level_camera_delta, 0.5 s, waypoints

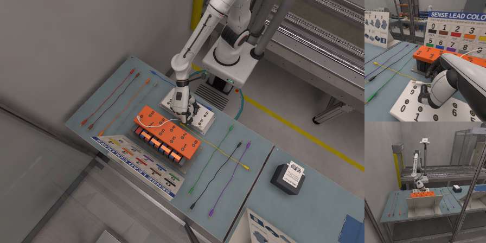R 117 1016 401, 48 84 -25, -47 1 -88, 13, tips 24 43 154, 25 91 157, 9 62 105, -14 57 94, -30 55 84. Base. Camera 1113, 5 94 35, 100 -5 0

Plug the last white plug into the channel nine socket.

R514530469499532499499t500500500i500499500m500500500r500501499l500500500 B500500500
